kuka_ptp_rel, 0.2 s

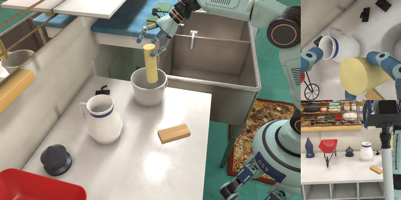R joints 70 23 68 48 64 114, 378 -539 352, 68 -18 -71, -68 19 -71, 65, tips 0 -51 147, 30 17 151, -31 18 150. Torso joints 280. Camera 783 177 832, -36 -63 -69, -86 51 -1

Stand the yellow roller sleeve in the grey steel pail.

PTP_REL {A1 0.52, A2 -0.24, A3 3.32, A4 -1.35, A5 -6.73, A6 4.00}
GRIP(61.8)
